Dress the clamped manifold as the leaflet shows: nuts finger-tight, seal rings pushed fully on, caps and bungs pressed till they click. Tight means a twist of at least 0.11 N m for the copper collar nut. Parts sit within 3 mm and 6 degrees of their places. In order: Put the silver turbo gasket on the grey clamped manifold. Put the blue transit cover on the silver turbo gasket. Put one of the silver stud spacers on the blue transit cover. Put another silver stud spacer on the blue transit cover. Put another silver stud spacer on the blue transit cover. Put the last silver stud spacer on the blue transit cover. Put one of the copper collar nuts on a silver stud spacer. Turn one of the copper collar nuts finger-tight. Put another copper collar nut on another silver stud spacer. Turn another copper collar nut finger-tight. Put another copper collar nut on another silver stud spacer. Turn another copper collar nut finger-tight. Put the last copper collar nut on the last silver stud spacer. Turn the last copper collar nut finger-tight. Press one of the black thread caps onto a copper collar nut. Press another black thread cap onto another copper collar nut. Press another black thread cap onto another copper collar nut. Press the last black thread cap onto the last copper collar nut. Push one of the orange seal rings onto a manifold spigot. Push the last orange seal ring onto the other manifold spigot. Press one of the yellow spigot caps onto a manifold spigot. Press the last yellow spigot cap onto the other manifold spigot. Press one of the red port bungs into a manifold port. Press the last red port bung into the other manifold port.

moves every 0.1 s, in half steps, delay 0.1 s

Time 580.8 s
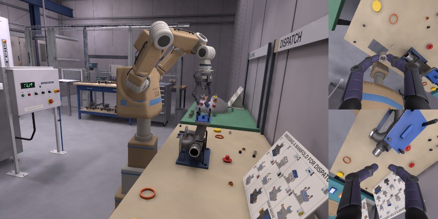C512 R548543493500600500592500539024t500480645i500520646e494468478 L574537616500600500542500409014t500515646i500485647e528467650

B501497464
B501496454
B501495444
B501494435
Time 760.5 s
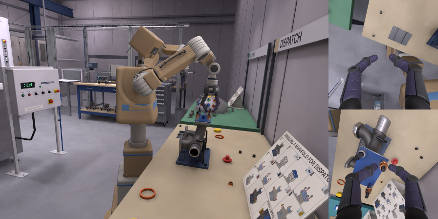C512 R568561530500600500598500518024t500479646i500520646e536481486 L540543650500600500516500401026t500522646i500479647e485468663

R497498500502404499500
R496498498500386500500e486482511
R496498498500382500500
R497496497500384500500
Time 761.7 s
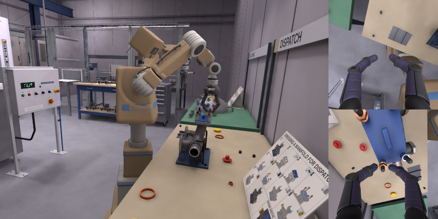C512 R568561530500600500414500551025t500479646i500520646e531475489 L540543649500600500516500401026t500522646i500479647e485468663

R496498498500386500500
R497498497500384500500e503504503
R497498497500382500500
R497498497500384500500e503502503
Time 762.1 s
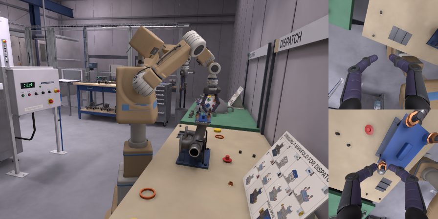C512 R568561530500600500405499468025t500479646i500520646e531475489 L540543650500600500516500401026t500522646i500479647e485468663

R497498497502382499500e504504502
R499498498502386499500e504506502
R499498498500384500500
R497496497500386500500e502502506
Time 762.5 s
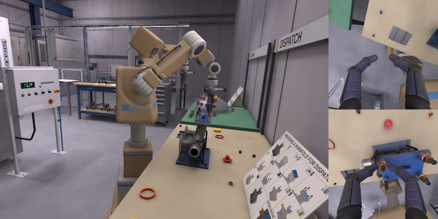C512 R568561530500600500464500407025t500479646i500520646e531475488 L540543649500600500516500401026t500522646i500479647e485469663

R497496497500384500500e506504501
R497498497500382500500e504504502
R497498500500394500500t500505500i500495500e504506502
R497498500500434500500
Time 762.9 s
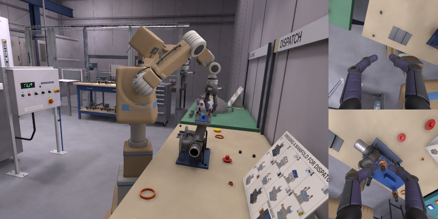C512 R568561530500600499548499412024t500479646i500520646e531475489 L540543649500600500516500401026t500522646i500479647e485468663

R497498497500474500500t500505500
R497498497t500505500i500495500
Rt500505500i500495500
Rt500503499i500496499
Rt500507496i500489495
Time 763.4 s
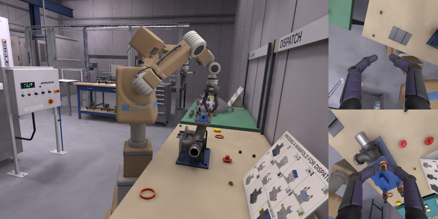C512 R568561530500600499565499424014t500485647i500515647e531475489 L540543650500600500516500401026t500522646i500479647e485468663

Rt500511494i500482491
Rt500513494i500481491
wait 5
R497496500
hold
hold
R496496498500548500500
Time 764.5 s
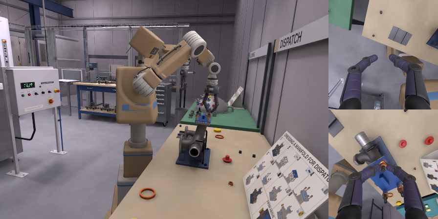C512 R568561530500600499564499424011t500486645i500514646e531475489 L540543649500600500516500401026t500522646i500479647e485468663

R496496498500598500500
R496496498500618500500
R496496498500616500500
R496496498500616500500
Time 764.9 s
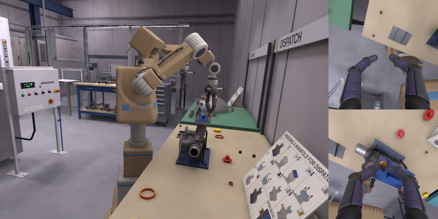C512 R568561530500600500513500401011t500486646i500514646e533478488 L540543650500600500516500401026t500522646i500479647e485468663

R496498498500616500500e507508502
R496498498499616498500e498498507
R496496498499614498500
R496496498500616500500e501502504
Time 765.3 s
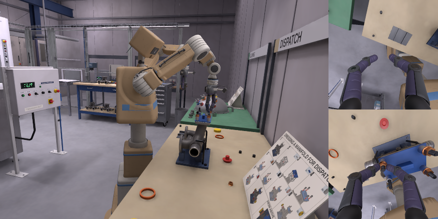C512 R568561531500600500432500427011t500486646i500514646e535479487 L540543649500600500516500401026t500522646i500479647e485468663

R496496498500618500500e499498506
R496496498500618500500e499500506
R496496498500618500500e501502504
R496496498500614500500e503504503
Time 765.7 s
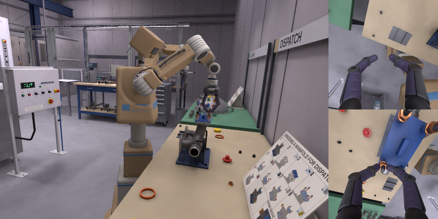C512 R568561531500600500400500506011t500485646i500514646e535480487 L540543649500600500516500401026t500522646i500479647e485468663

R496498498500614500500e501502504
R496496498500618500500e501502504
R494496499500618500500e501502504
R494498499500618500500e503502503
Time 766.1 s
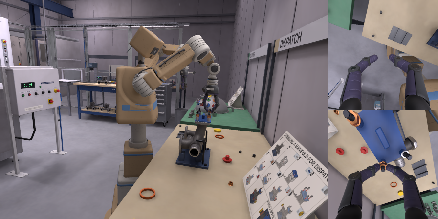C512 R568561531500600500439500580011t500485646i500514646e535480487 L540543649500600500516500401026t500522646i500479647e485469663

R496496498500616500500e503502503
R496496498501616502500e501502504
R494496499501618502500e503504503
R494496499500618500500e501502504
